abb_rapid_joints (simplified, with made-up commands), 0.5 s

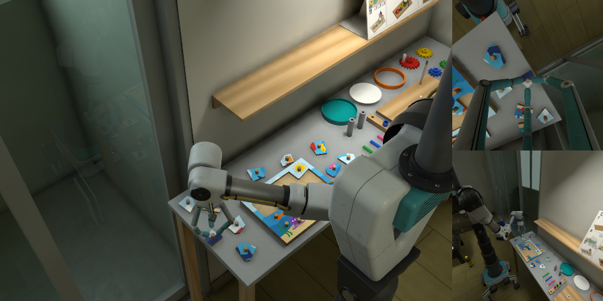R joints 18 -5 -44 87 10 -103 17, 460 54 51, 0 0 -100, 87 48 0, 22, tips 0 -17 200, 15 9 200, -15 9 200. Torso joints 519. Base. Camera -224 515 1262, 54 -41 -73, -64 -77 -4
MoveAbsJ [18.4,-4.5,-44.5,86.9,9.8,-103.2,17.1], v10, fine, tool0;
g_MoveTo 21.5;
Set_thumb [0.0,-17.2,199.6];
Set_index [14.6,8.5,199.6];
Set_middle [-15.1,8.6,199.7];
Set_torso [518.8];
Set_base [0.0,0.0,0.0];

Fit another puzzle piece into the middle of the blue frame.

MoveAbsJ [18.4,-4.4,-44.5,85.6,9.9,-101.7,16.9], v20, fine, tool0;
g_MoveTo 21.9;
Set_thumb [0.0,-17.1,199.6];
Set_index [14.7,8.7,199.8];
Set_middle [-15.4,8.7,199.8];
Set_base [-0.1,0.0,0.0];
